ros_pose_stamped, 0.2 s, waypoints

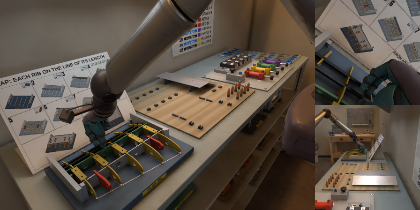R 577 357 62, -5 -6 -100, 100 -2 -5, 13, tips 15 33 124, 24 61 125, 6 61 126, -10 40 66, -21 39 60. Base. Camera 76 590 444, 63 -62 -46, -72 -69 -7
pose: {position: {x: 0.5771, y: 0.3566, z: 0.0620}, orientation: {x: 0.712, y: 0.701, z: -0.037, w: 0.004}}
gripper: {position: 0.0134}
thumb: {thumb_x: 0.0150, thumb_y: 0.0327, thumb_z: 0.1245}
index: {index_x: 0.0239, index_y: 0.0612, index_z: 0.1251}
middle: {middle_x: 0.0061, middle_y: 0.0610, middle_z: 0.1255}
ring: {ring_x: -0.0096, ring_y: 0.0402, ring_z: 0.0663}
little: {little_x: -0.0214, little_y: 0.0389, little_z: 0.0597}
base: {forward: 0.0000, left: 0.0000, turn_left: 0.000}

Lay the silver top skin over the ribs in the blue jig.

pose: {position: {x: 0.5774, y: 0.3570, z: 0.0819}, orientation: {x: 0.712, y: 0.702, z: -0.037, w: 0.004}}
gripper: {position: 0.0133}
thumb: {thumb_x: 0.0151, thumb_y: 0.0326, thumb_z: 0.1245}
index: {index_x: 0.0239, index_y: 0.0604, index_z: 0.1251}
middle: {middle_x: 0.0061, middle_y: 0.0611, middle_z: 0.1255}
ring: {ring_x: -0.0096, ring_y: 0.0402, ring_z: 0.0664}
little: {little_x: -0.0212, little_y: 0.0389, little_z: 0.0598}
base: {forward: 0.0000, left: 0.0001, turn_left: 0.000}
